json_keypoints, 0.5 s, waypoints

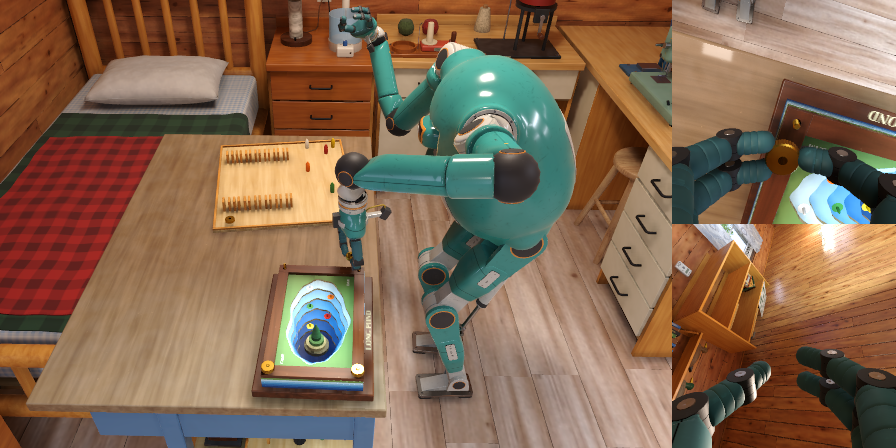R 380 -382 1189, 40 73 56, -88 12 47, 20, tips 0 -20 145, 12 18 147, -12 18 147. L 363 431 928, -1 -1 -100, -23 97 0, 16, tips 0 18 129, 12 -15 130, -12 -16 130. Base. Camera 375 1360 1765, 2 -78 -62, -100 -3 0
{"right": {"points": [332.7, -469.5, 1122.0, 398.2, -384.4, 1179.2, 362.8, -379.5, 1198.2], "thumb": [0.0, -19.5, 145.0], "index": [11.5, 18.1, 146.6], "middle": [-11.5, 17.9, 146.6]}, "left": {"points": [364.7, 431.9, 1047.6, 359.2, 448.8, 927.5, 367.5, 413.5, 927.6], "thumb": [0.0, 18.1, 129.3], "index": [11.5, -14.9, 130.4], "middle": [-11.5, -15.6, 129.9]}, "base": [0.0, 0.0, 0.000]}

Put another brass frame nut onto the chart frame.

{"right": {"points": [332.8, -469.5, 1122.0, 398.4, -384.4, 1179.1, 362.8, -379.5, 1198.2], "index": [11.5, 18.2, 146.5], "middle": [-11.5, 18.4, 146.5]}, "left": {"points": [362.4, 446.8, 1047.5, 357.6, 457.1, 927.6, 365.0, 437.0, 927.5], "thumb": [0.0, 13.3, 127.3], "index": [11.5, -11.0, 128.4], "middle": [-11.5, -10.9, 127.4]}}
